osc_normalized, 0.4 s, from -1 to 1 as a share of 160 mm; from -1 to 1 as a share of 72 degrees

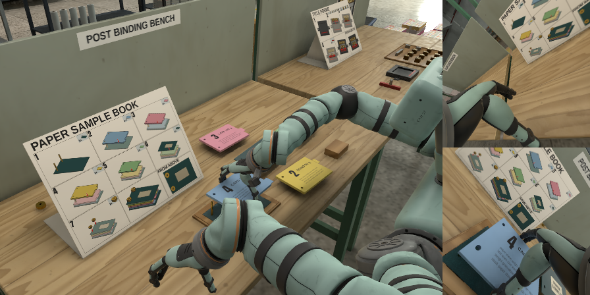R 549 118 77, -1 -7 -100, 100 -1 -1, 81, tips 13 -15 100, 18 98 98, 3 99 99. L 413 450 144, 0 0 -100, -88 -48 0, 81, tips 13 10 103, 18 -89 104, 3 -90 105. Base. Camera 95 729 711, 54 -64 -55, -76 -65 1

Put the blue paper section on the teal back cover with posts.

[0.004, 0.040, -0.062, -0.006, -0.001, -0.001, -1.00, -0.008, 0.007, 0.000, 0.006, -0.009, 0.003, 0.000, 0.000, 0.000, 0.000, 0.000, 0.000, 0.000, 0.000, 0.000, -1.00, 0.000, 0.000, 0.000, 0.000, 0.000, 0.000, 0.000, 0.000, 0.000, 0.000, 0.000, 0.000]
